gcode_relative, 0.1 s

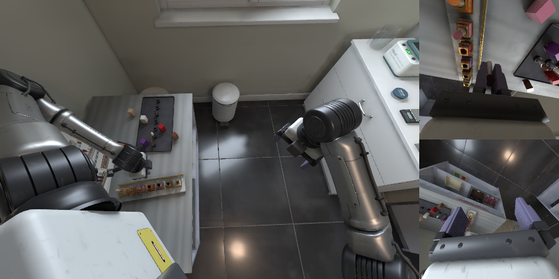R 492 18 382, 0 0 -100, 0 -100 0, 94. L 99 356 120, 0 0 -100, 54 84 0, 12. Base. Camera 198 45 856, 26 30 -92, 76 -65 0

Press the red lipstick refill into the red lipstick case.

T2 G91 G1 X-8.2 Y-10.3 Z-0.9 A0.0 B0.0 C0.0 S8.3
